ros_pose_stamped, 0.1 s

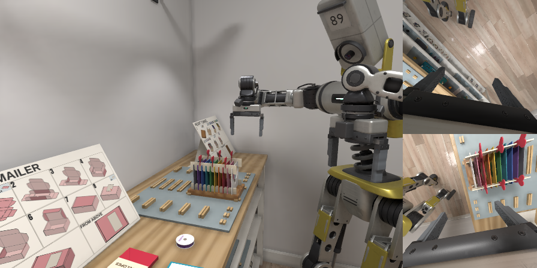R 352 -263 260, 1 0 -100, 81 -59 1, 110. L 320 240 252, 0 0 -100, 0 100 0, 110. Base. Camera 807 680 441, -26 -95 -17, -96 27 -2
right_pose: {position: {x: 0.3516, y: -0.2629, z: 0.2596}, orientation: {x: 0.891, y: 0.454, z: 0.004, w: 0.003}}
right_gripper: {position: 0.1095}
left_pose: {position: {x: 0.3197, y: 0.2402, z: 0.2520}, orientation: {x: 0.000, y: 1.000, z: 0.000, w: 0.000}}
left_gripper: {position: 0.1100}
base: {forward: 0.0000, left: 0.0000, turn_left: 0.000}

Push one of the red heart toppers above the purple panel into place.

right_pose: {position: {x: 0.3269, y: -0.2467, z: 0.2606}, orientation: {x: 0.891, y: 0.454, z: 0.001, w: -0.001}}
left_pose: {position: {x: 0.3198, y: 0.2402, z: 0.2520}, orientation: {x: 0.000, y: 1.000, z: 0.000, w: 0.001}}
base: {forward: 0.0001, left: 0.0000, turn_left: 0.000}
